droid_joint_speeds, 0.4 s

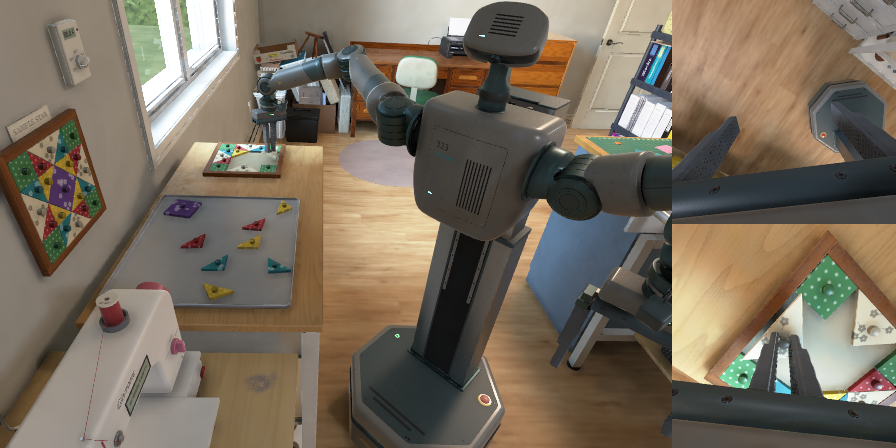R joints 74 125 -100 77 -75 70 -133, 27 -881 905, 1 0 -100, 99 -17 1, 14. L joints -14 119 20 120 117 -80 36, 439 433 1119, 0 0 -100, 0 -100 0, 128. Torso joints 701. Base. Camera 954 390 1594, -60 -57 -56, -71 70 5

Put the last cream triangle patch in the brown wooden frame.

[0.00, -0.01, -0.01, -0.03, 0.01, 0.02, -0.04, 0.94, 0.00, 0.00, 0.00, 0.00, 0.00, 0.00, 0.00, 0.00, 0.000, 0.000, 0.000, 0.000]
